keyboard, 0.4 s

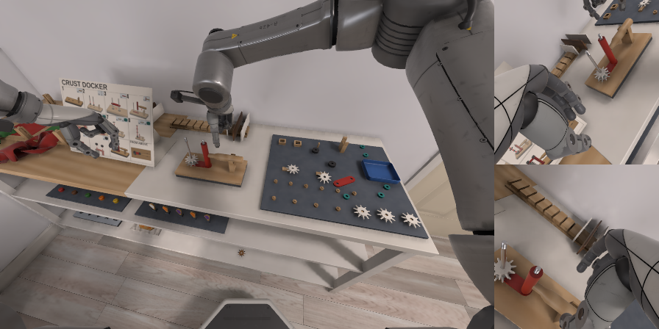R -93 351 468, -7 99 -8, 7 9 99, 43, tips 12 10 132, 16 91 132, 7 47 80, -11 43 71. L -402 327 376, 0 100 0, -63 0 -78, 30, tips 15 -28 135, 26 -74 136, 7 -74 135, -11 -44 71. Base. Head 0 46. Camera 530, 0 72 70, 100 0 0

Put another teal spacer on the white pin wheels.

R> d87 f7 s24 i1 e3 l1 x8 thumb 1 6 -1 index 1 -6 -2 middle 0 0 -2 ring 0 0 -2 L> x1
